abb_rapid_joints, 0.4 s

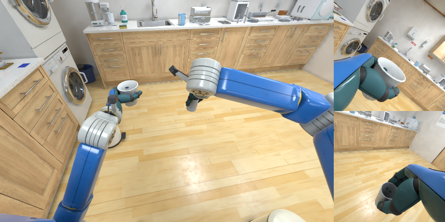R joints 72 49 -55 121 48 -109 126, 561 -88 994, 27 26 -93, 69 -72 0, 34, tips 16 20 124, 21 69 126, 4 69 125. L joints 11 15 -11 139 -6 -66 105, 565 135 1033, 74 -66 -15, -66 -75 0, 23, tips 15 -29 124, 22 -70 125, 4 -63 125. Torso joints 531. Base. Head 2 42. Camera 138 4 1327, 73 2 -68, 3 -100 0
T_ROB_R: MoveAbsJ [72.3,49.0,-54.7,121.3,47.7,-109.1,126.5], vmax, fine, tool0;
T_ROB_R: g_MoveTo 34.3;
T_ROB_R: Set_thumb [15.9,19.9,124.3];
T_ROB_R: Set_index [20.5,69.2,125.7];
T_ROB_R: Set_middle [4.4,69.3,125.0];
T_ROB_L: MoveAbsJ [11.2,15.3,-11.4,138.6,-5.8,-65.5,105.2], vmax, fine, tool0;
T_ROB_L: g_MoveTo 22.8;
T_ROB_L: Set_thumb [15.1,-28.7,123.6];
T_ROB_L: Set_index [21.5,-70.2,125.3];
T_ROB_L: Set_middle [4.1,-62.9,125.0];
Set_torso [530.5];
Set_base [0.0,0.0,0.0];
Set_head [1.8,42.5];

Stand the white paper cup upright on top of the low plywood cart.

T_ROB_R: MoveAbsJ [72.3,49.1,-54.6,121.6,47.8,-109.2,126.6], vmax, fine, tool0;
T_ROB_R: g_MoveTo 19.1;
T_ROB_R: Set_thumb [16.7,30.4,122.4];
T_ROB_R: Set_index [20.6,61.9,124.0];
T_ROB_R: Set_middle [4.8,65.4,123.8];
T_ROB_L: MoveAbsJ [11.2,15.3,-11.4,138.8,-5.9,-65.7,105.2], vmax, fine, tool0;
T_ROB_L: g_MoveTo 8.3;
T_ROB_L: Set_thumb [15.7,-32.3,123.0];
T_ROB_L: Set_index [21.3,-67.1,125.0];
T_ROB_L: Set_middle [4.1,-63.4,124.9];
Set_base [114.0,-15.0,-6.1];
Set_head [1.7,42.5];
